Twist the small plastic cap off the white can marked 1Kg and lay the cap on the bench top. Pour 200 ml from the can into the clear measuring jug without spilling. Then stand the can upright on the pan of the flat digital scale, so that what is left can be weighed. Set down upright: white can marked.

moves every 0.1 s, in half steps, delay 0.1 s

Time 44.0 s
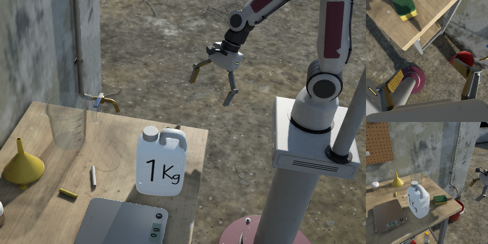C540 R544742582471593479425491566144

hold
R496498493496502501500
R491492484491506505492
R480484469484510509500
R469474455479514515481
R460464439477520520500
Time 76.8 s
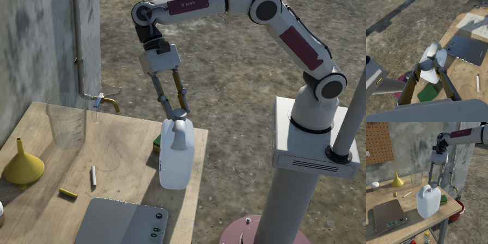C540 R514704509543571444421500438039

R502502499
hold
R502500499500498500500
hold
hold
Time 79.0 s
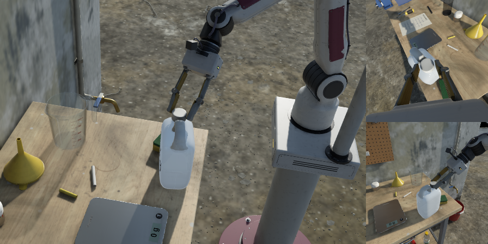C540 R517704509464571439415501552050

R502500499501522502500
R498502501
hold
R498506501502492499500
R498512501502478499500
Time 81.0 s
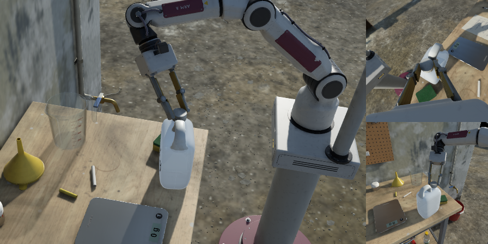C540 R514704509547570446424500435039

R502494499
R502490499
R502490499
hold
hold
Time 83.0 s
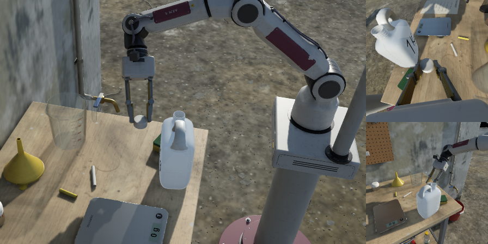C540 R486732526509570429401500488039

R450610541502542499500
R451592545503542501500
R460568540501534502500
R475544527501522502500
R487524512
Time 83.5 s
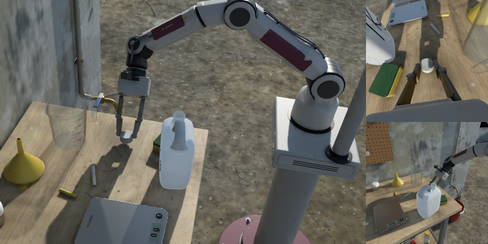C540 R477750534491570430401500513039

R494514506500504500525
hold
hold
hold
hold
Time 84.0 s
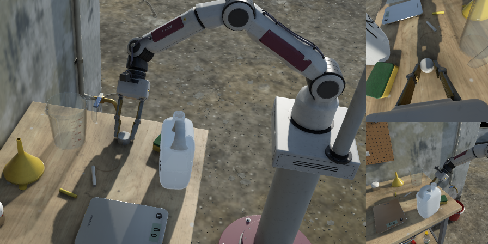C540 R476753535489570430401500516042

hold
hold
hold
R504486505500502500500
R509468510499502498500
R519444513497506497500
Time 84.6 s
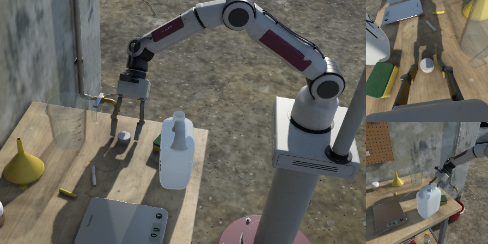C540 R476752536488570430401500517065

R530428509496506493504
R549410504493508492500
R568402496493506490540
R589416477494494494500
R602440458496480499540
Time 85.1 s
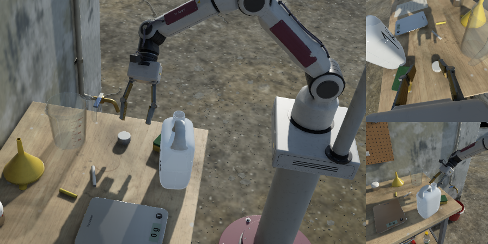C540 R486734537488568428403506522083

R611464438500466506540
R609470433502460512532
R597466441501466510500
R580458454500478506500
R559462469
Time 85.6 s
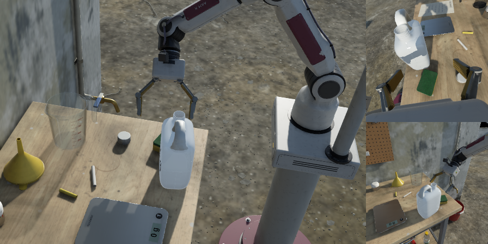C540 R510724524501568426400500499144

R542472474498498501500
R522486485
hold
hold
hold
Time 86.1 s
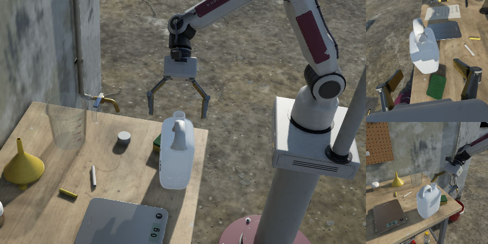C540 R515720520501567426400500498144

hold
R501510489
R501520475499498498494
R501536456
R499546444500496500483
R501554435
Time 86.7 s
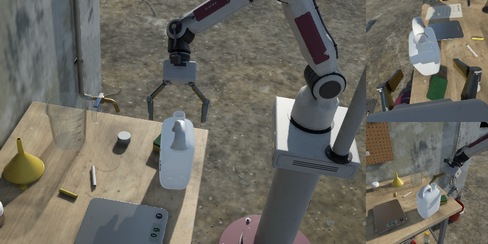C540 R515724515503567426400500497131

R501556437500498500493
R502548445
R500536460
R499520477
hold
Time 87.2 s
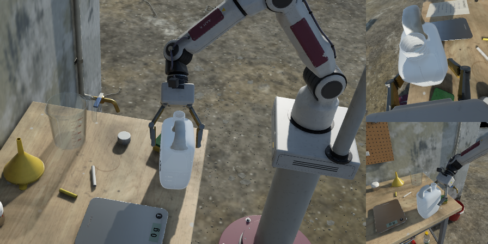C540 R516735503504567426400501495119

R499502498
R500500500501500502460
R500500500501500502460
R500500500500500500460
hold
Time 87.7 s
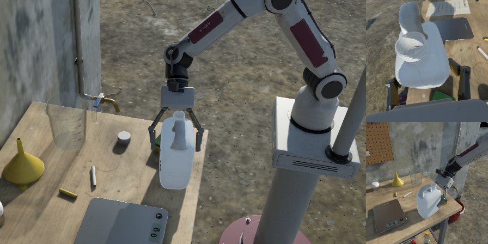C540 R516735503503567426400500496118

R500500500500500500467
hold
hold
hold
hold
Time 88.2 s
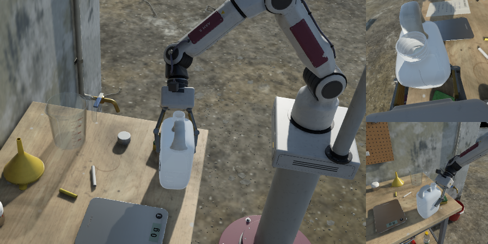C540 R516735503504567426400500496090

hold
R500484500
R496468499500502500500
R477450493496504495500
R454440485490506488500
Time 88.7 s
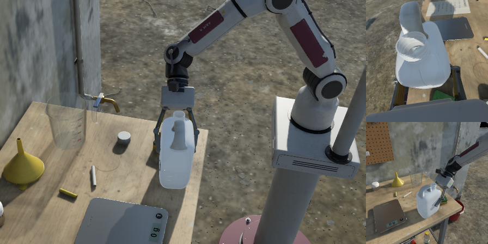C540 R515733503503568426400500496090

R425436479483510480500
R407438477481516472500
R401444478480520469500
R409454482481522464500
R419462489482522464500
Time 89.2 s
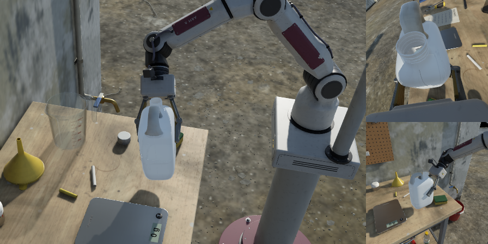C540 R498721498508559420402520504090

R427466495484522463500
R437472501487522464500
R443474505487524464500
R448476508487524464500
R450478509486524462500
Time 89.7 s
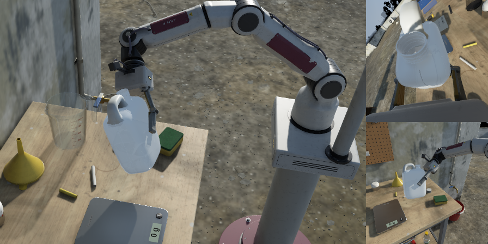C540 R485715497510549414412545516090

R453478510486524462500
R455480510489526464500
R454480512489526464500
R452480513489526464500
R450482513487526464500
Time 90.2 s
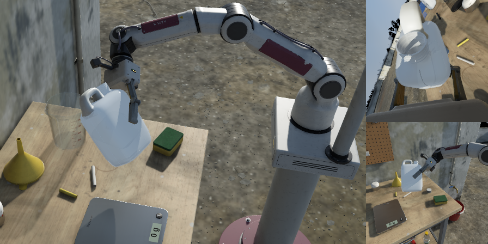C540 R474711499505540409432569527090

R447478512485526465500
R445478513483526465500
R442480514483526465500
R445480511482522470500
R450484507484518476500
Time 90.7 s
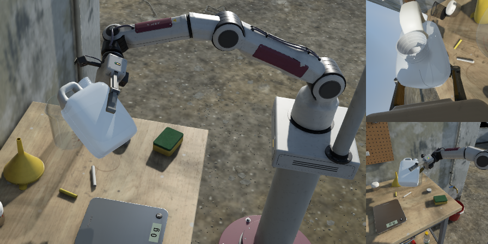C540 R461708502496530405463588530090

R462486506486512481500
R471488503488508487500
R484490503491504492500
R492494500
hold
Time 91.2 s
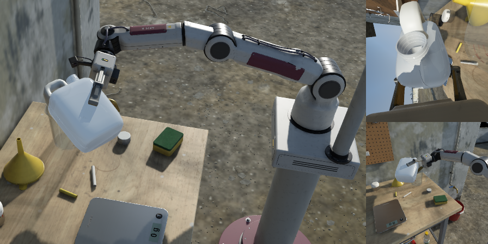C540 R454706503492524403476594525090

hold
R500494500496500501500
hold
hold
R502496499492500496500
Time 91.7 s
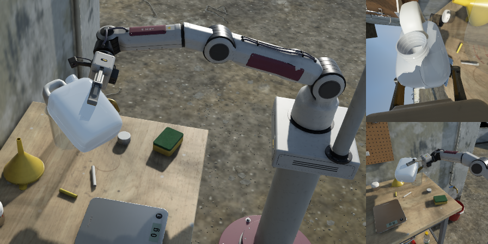C540 R454706503492523403476594524090

R502498499486500490500
R502500499478500482500
R502502499474500477500
R502500499474500477500
R500500500475500479500
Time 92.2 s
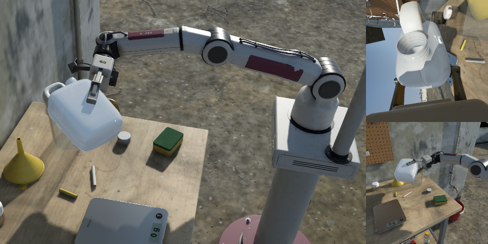C540 R454706503494514401485598515090

R499498503477500480500
R499496503480500481500
R499488503483500484500
R498484501486500488500
R498482501489500491500
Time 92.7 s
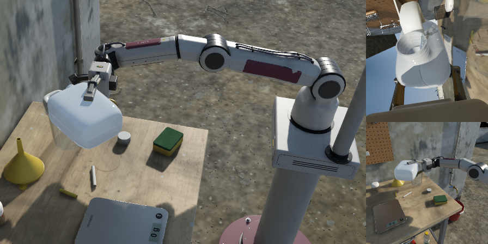C540 R454706503494498400502600498090

R498486501492500494500
hold
hold
hold
hold
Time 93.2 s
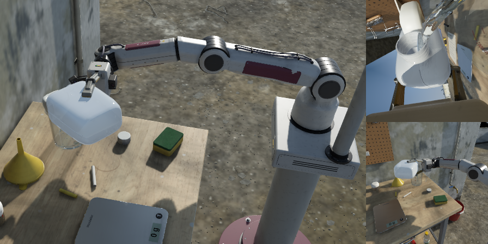C540 R454704503494494400506600494090

hold
hold
hold
hold
hold
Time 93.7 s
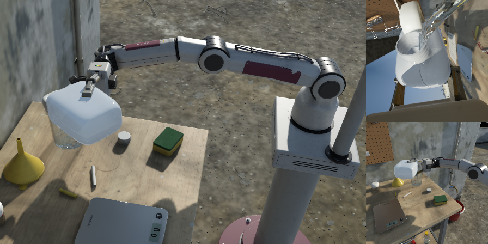C540 R454704503494494400506600494090

hold
hold
hold
hold
hold
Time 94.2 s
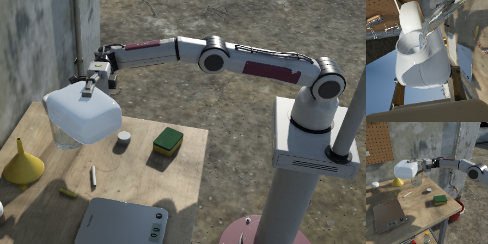C540 R454704503494494400506600494090

hold
hold
hold
hold
hold
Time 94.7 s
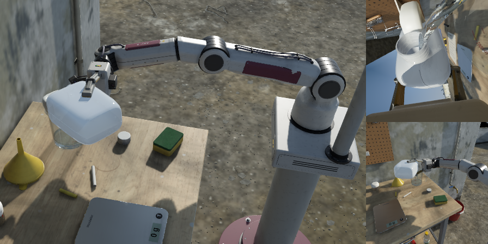C540 R454704503494494400506600494090

hold
hold
hold
R502500499501500504500
R502504499504500507500
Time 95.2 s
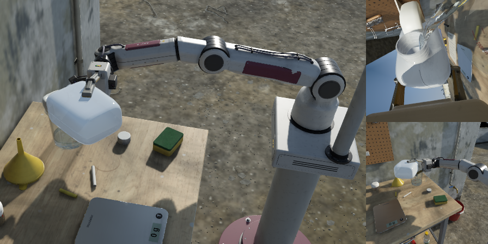C540 R454704503494494400506600494090

R504508499510500512500
R503510497514500517500
R503504497520500523500
R501498497525500528500
R500494500528500529500
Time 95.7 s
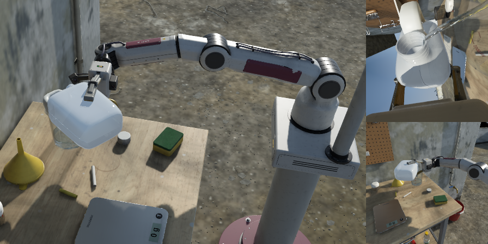C540 R454706503494504400495600505090

R499492503525500528500
R499492503522500523500
R497492503516500518500
hold
R499496503502500506500
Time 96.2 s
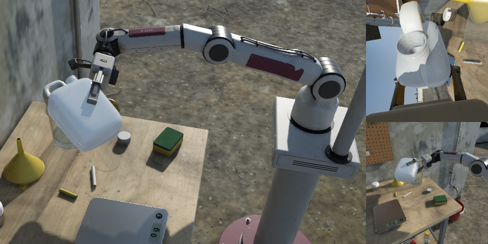C540 R454706503492522403477594524090

hold
hold
hold
R500498500
hold
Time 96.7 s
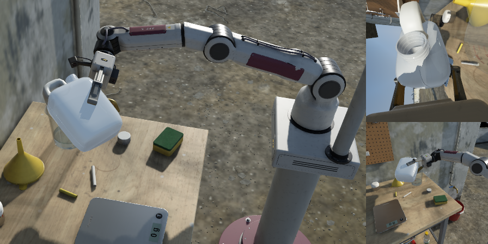C540 R454705503492523403476594524090

hold
hold
hold
hold
R506492492501498504500
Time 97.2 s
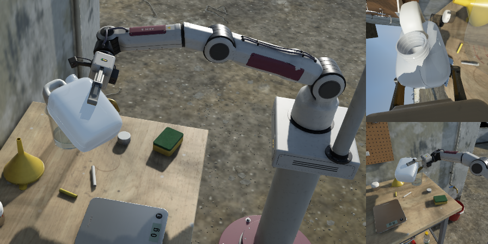C540 R454706503492523403476594524090

R511490482502496508500
R518490469507492515500
R522496462510488518500
R528500454514484525500
R530504447517482528500
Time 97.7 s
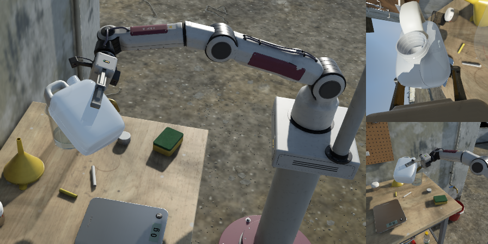C540 R456705499494527404468591527090

R531508444518482532500
R528512449518482532500
R525512452516482533500
R520514456514482533500
R519514459515482535500
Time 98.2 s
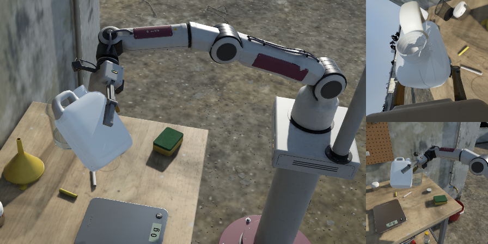C540 R463708487499541409444576534090

R517516461515482535500
R516518464515482535500
R512518465514482533500
R510520465514482533500
R510520464514482533500
